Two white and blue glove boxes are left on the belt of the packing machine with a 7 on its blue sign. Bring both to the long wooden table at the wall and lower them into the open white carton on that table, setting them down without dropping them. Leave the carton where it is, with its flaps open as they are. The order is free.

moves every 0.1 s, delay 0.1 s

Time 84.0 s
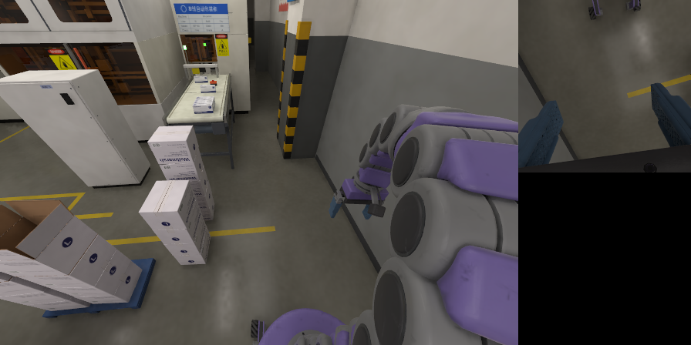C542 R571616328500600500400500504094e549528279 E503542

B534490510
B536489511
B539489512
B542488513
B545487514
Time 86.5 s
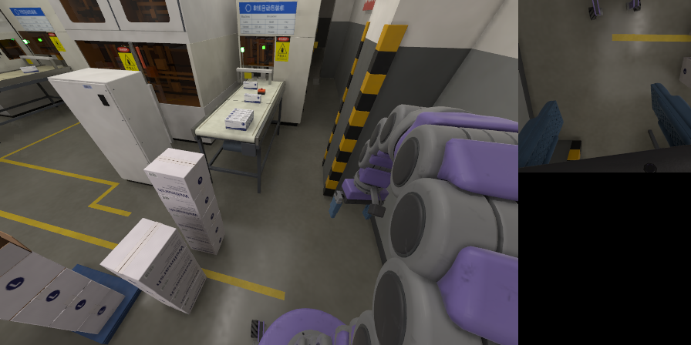C542 R571616328500600500400500504094e549528279 E503542

B574480524
B574480523
B574479523
B573479523
B573480523
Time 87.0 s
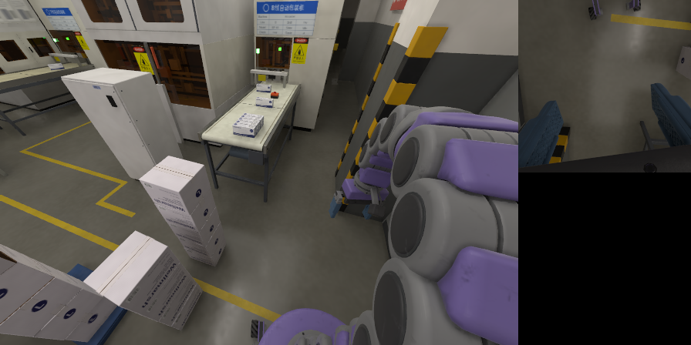C543 R570617327500600500400500504094e549528279 E503542

B572480523
B571480522
B570481522
B568481521
B567481521
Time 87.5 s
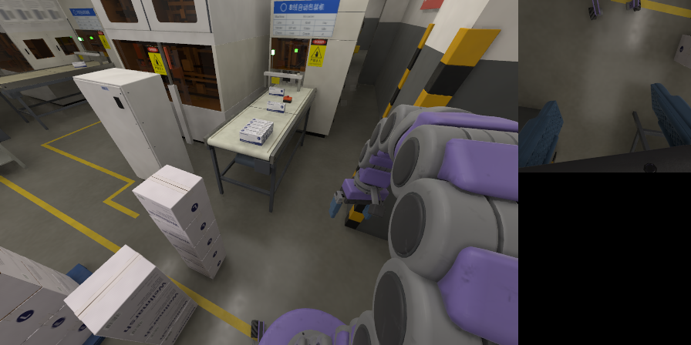C543 R570617327500600500400500504094e549528279 E503542

B566482521
B564483520
B562483519
B560483519
B558483519
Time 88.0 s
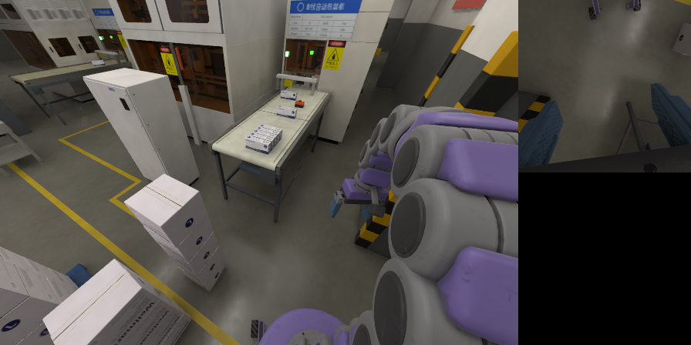C543 R570617327500600500400500504094e549528279 E503542

B557484518
B554485517
B552485516
B549486515
B547487515
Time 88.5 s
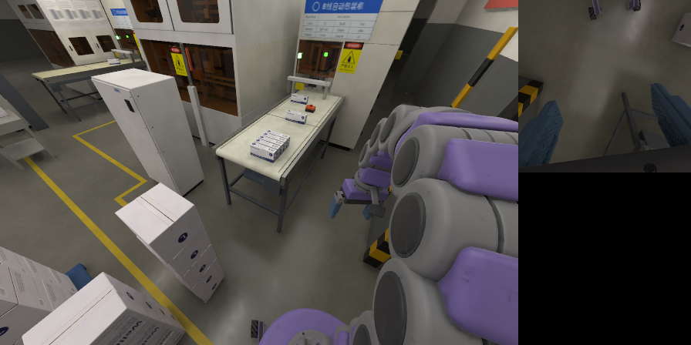C543 R570617327500600500400500504094e549528279 E503542

B544488514
B541488513
B538488512
B536489511
B533491511
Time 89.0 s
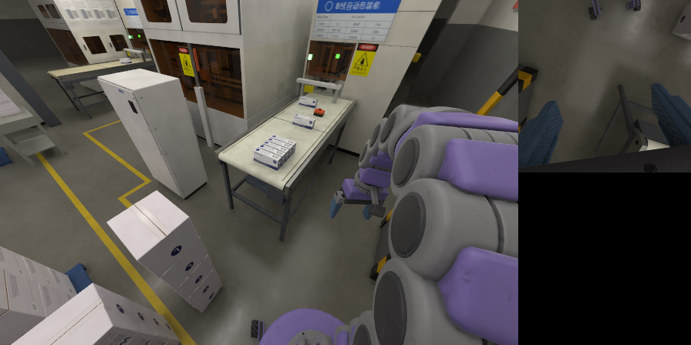C543 R570617327500600500400500504094e549528279 E503542

B530492510
B526492508
B523493507
B520494506
B517495506
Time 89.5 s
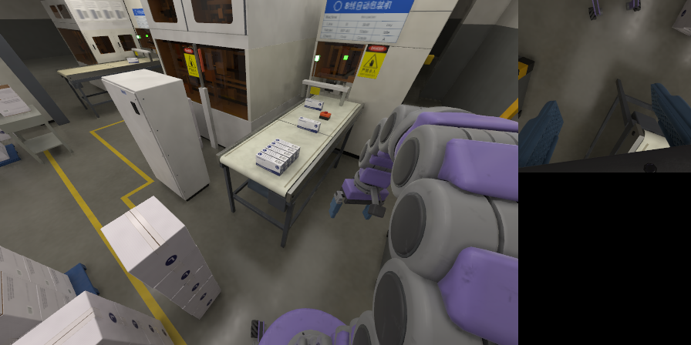C543 R570617327500600500400500504094e549528279 E503542

B514496505
B511497503
B507498502
B504499501
hold
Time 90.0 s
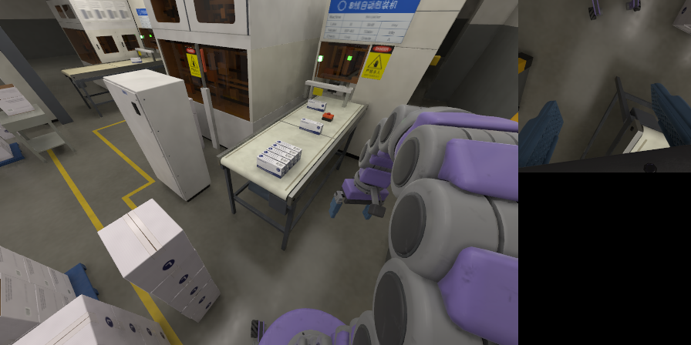C543 R570617327500600500400500504094e549528279 E503542

hold
hold
hold
B504500503
B513500508
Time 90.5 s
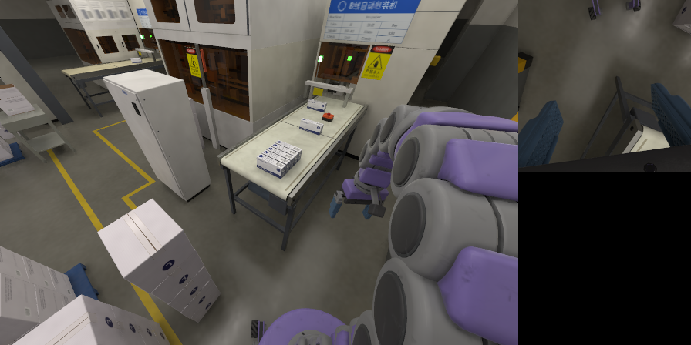C542 R571616328500600500400500504094e549528280 E503542

B523501515
B532502521
B540503527
B548503532
B555503536
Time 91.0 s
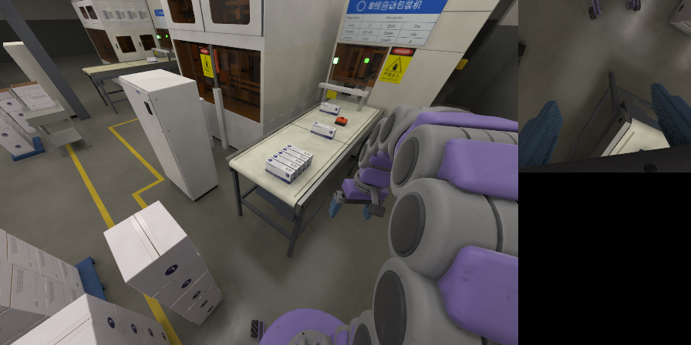C542 R570616328500600500400500504094e549528280 E503542

B560504540
B564505543
B567505545
B569505546
B569505546
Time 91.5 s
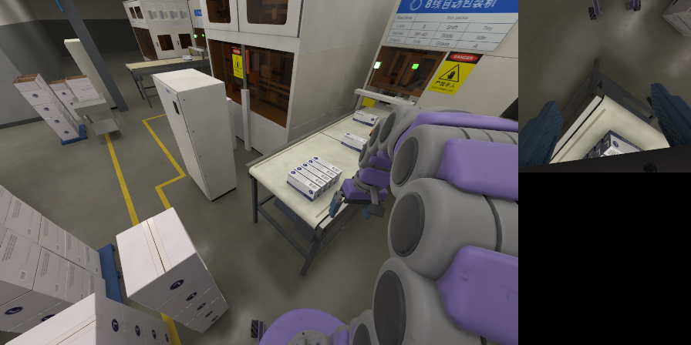C543 R570617328500600500400500504094e548528279 E503542

B568505545
B564505543
B560504540
B555504537
B549503533
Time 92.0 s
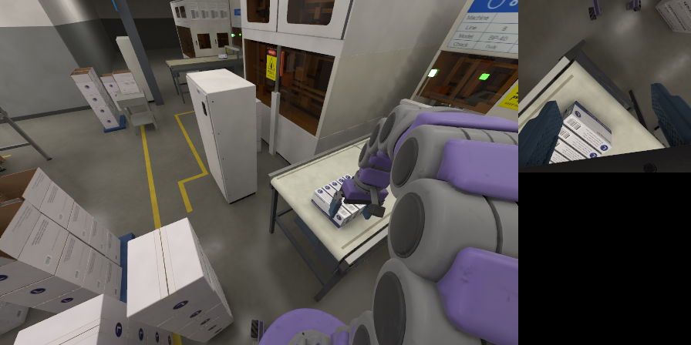C543 R570617327500600500400500504094e548528278 E503542

B541502527
B532501521
B522501515
B513501509
hold
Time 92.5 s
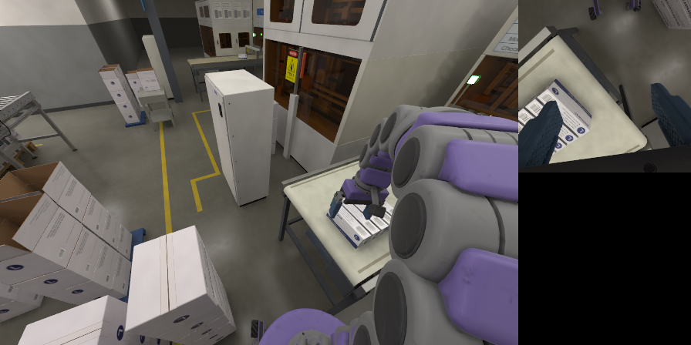C543 R571617327500600500400500504094e549528278 E503542

B503500502
B506500504
B511500506
B516500508
B521500511
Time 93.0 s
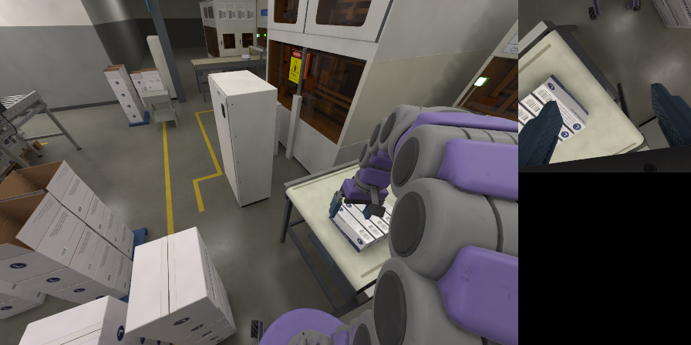C542 R571616328500600500400500504094e549528279 E503542

B525501514
B529501516
B533500518
B537500521
B541501523
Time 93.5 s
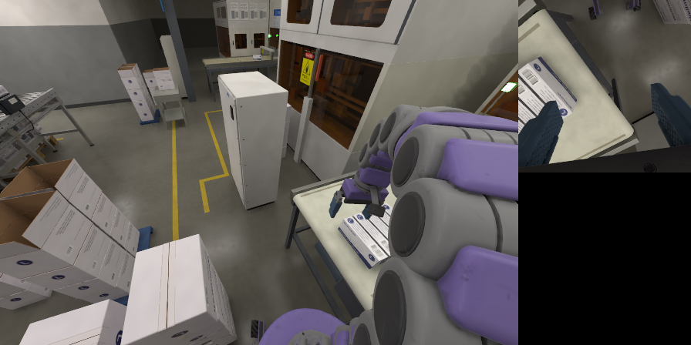C542 R571616328500600500400500504094e549528279 E503542

B544501525
B548501527
B551502528
B555502530
B557502532
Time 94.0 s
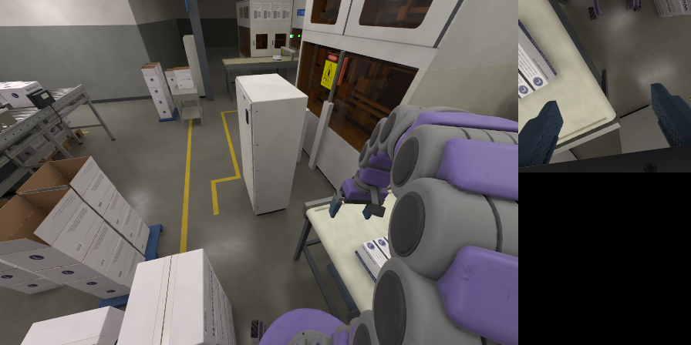C543 R570617328500600500400500504094e548528279 E503542

B560502534
B563502535
B566502536
B567502537
B569502538
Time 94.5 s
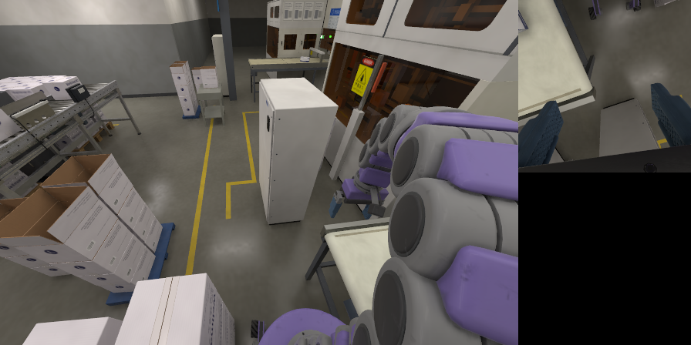C543 R570617328500600500400500504094e548528279 E503542

B570502539
B572503541
B573503541
B575503541
B575503542
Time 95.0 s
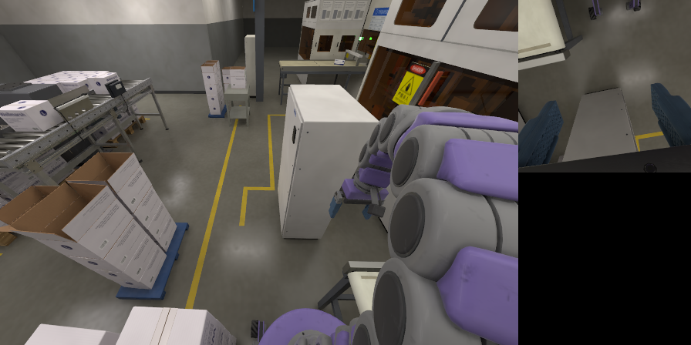C543 R570617328500600500400500504094e548528279 E503542

B575503542
B575503542
B576503542
B575503541
B574503541
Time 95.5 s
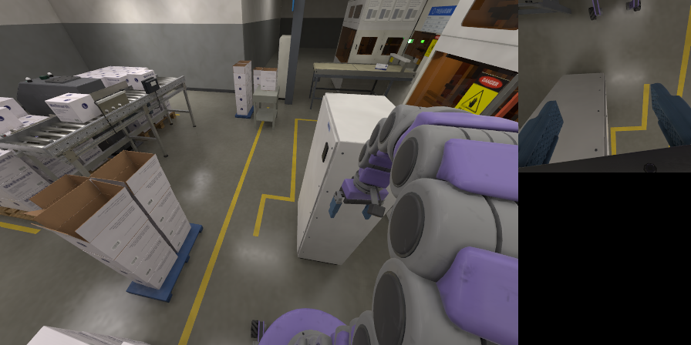C543 R570617327500600500400500504094e548528279 E503542

B574503541
B573502541
B572502540
B570503539
B568503538
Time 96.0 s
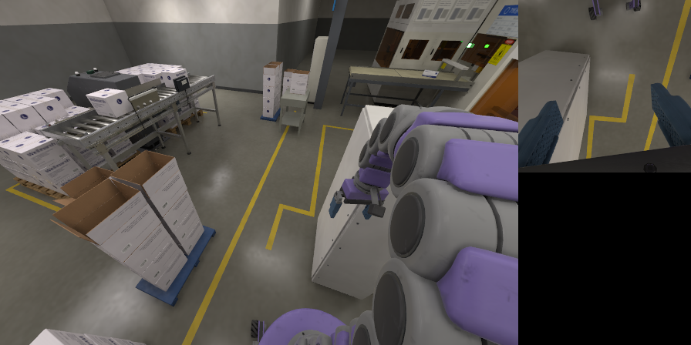C543 R570617327500600500400500504094e548528279 E503542

B566502537
B564502536
B561502534
B558502532
B555502531
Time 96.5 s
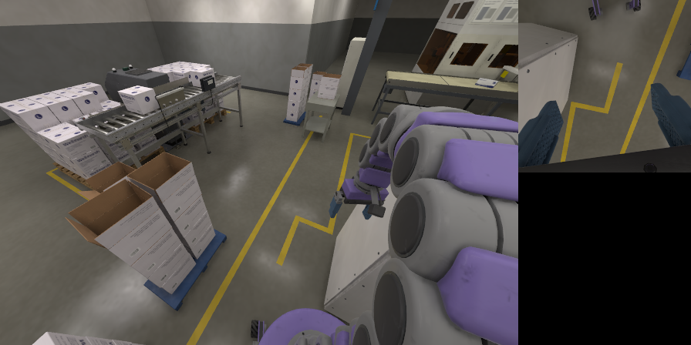C543 R570617327500600500400500504094e548528279 E503542

B552501529
B550501527
B546501525
B542501524
B538501521
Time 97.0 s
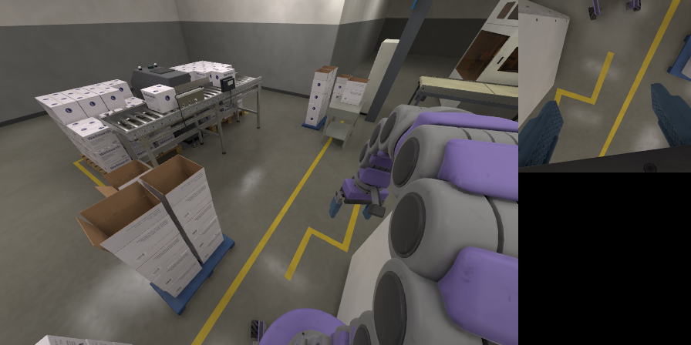C543 R570617327500600500400500504094e549528278 E503542

B534501519
B531500517
B527500515
B522500513
B517500510
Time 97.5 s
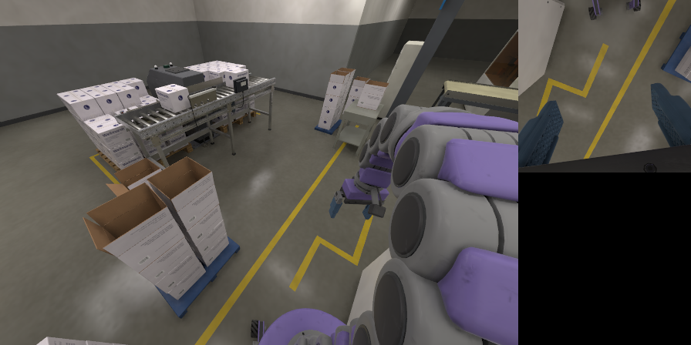C543 R570617327500600500400500504094e549528278 E503542

B514500507
B509500505
B505500503
hold
B503500498
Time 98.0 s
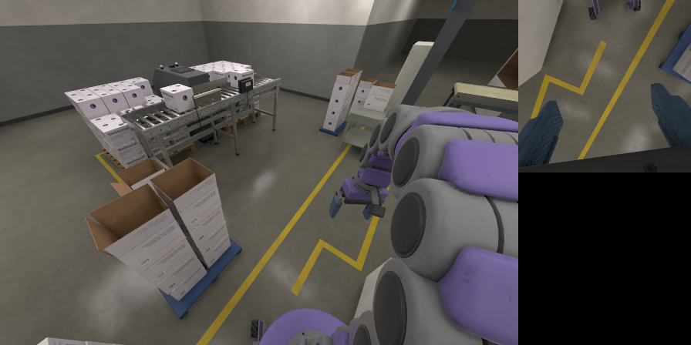C543 R571616327500600500400500504094e549528279 E503542

B506500496
B510500495
B514499494
B518499492
B521499491
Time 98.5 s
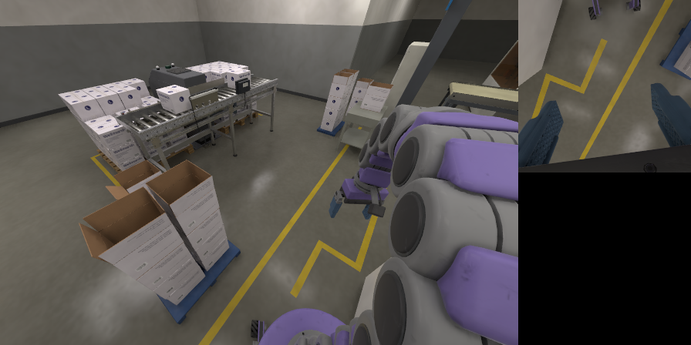C542 R571616328500600500400500504094e549528279 E503542

B525499489
B528498487
B531498486
B534498484
B538498483
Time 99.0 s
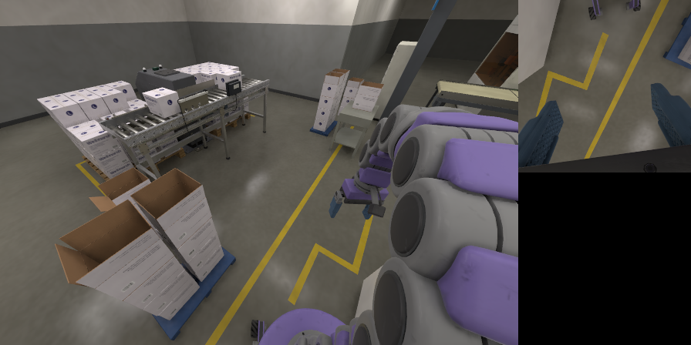C542 R571616328500600500400500504094e549528279 E503542

B541498482
B544497480
B547497478
B549497477
B553496476
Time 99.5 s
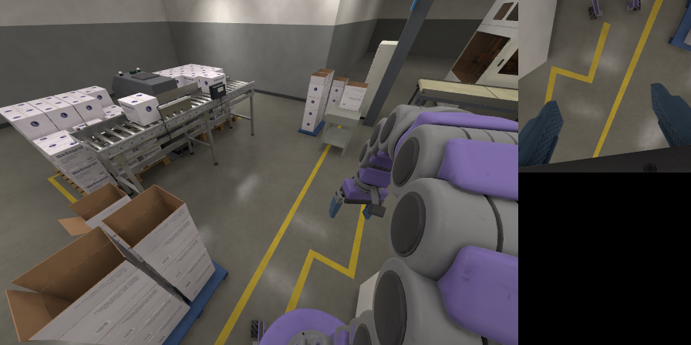C543 R571616328500600500400500504094e549528279 E503542

B556496475
B557496474
B559496473
B562495472
B564495471
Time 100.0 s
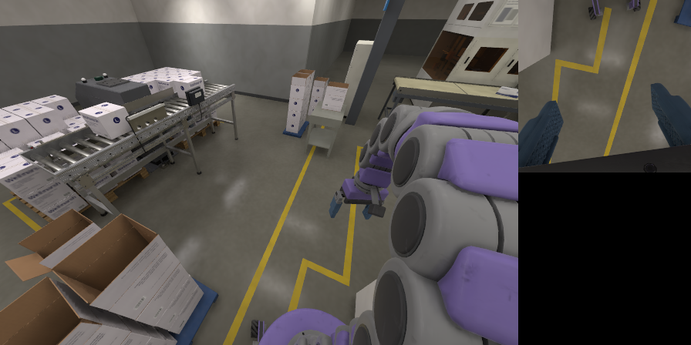C542 R571616328500600500400500504094e550528279 E503542

B565495470
B568495469
B569495469
B571495468
B572495467
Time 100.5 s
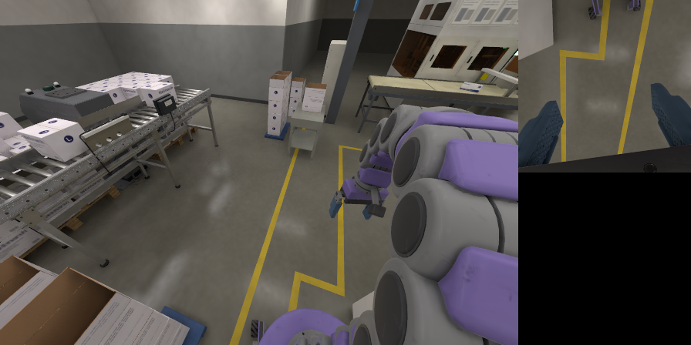C543 R571617327500600500400500504094e550528279 E503542

B573495467
B574494466
B575494466
B576494466
B576494465
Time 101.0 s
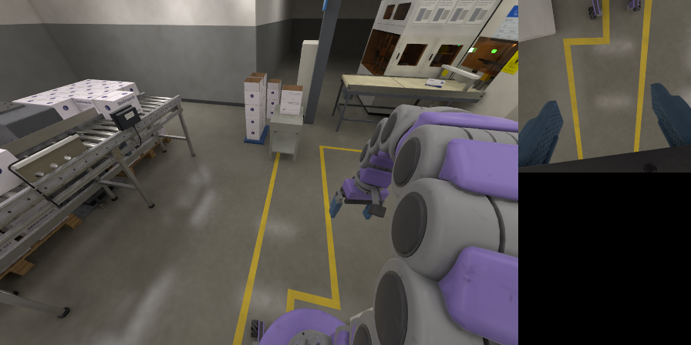C543 R571616327500600500400500504094e550528279 E503542

B576494465
B576494465
B576494465
B577494465
B576494466
